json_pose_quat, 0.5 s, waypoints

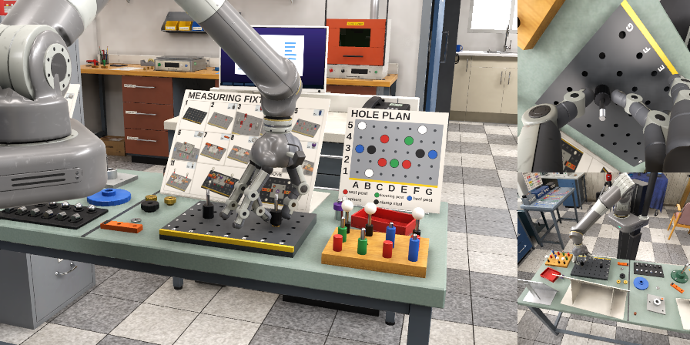R 555 103 35, -2 -1 -100, -100 6 2, 24, tips 0 -26 175, 30 99 175, 0 21 178, -30 105 172. Base. Camera -22 -921 440, 45 86 -26, 89 -46 1
{"arm": {"position": [0.555, 0.103, 0.035], "rotation": [0.009, 0.686, -0.728, -0.002], "gripper": 0.024, "thumb": [0.000, -0.026, 0.175], "index": [0.030, 0.099, 0.175], "middle": [0.000, 0.021, 0.178], "ring": [-0.030, 0.105, 0.172]}, "base": [0.000, 0.000, 0.000]}

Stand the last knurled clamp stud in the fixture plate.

{"arm": {"position": [0.556, 0.103, 0.036], "rotation": [0.033, 0.924, -0.380, -0.010], "gripper": 0.028, "thumb": [0.000, -0.027, 0.175], "index": [0.030, 0.110, 0.169], "middle": [0.000, 0.024, 0.178], "ring": [-0.030, 0.113, 0.167]}}
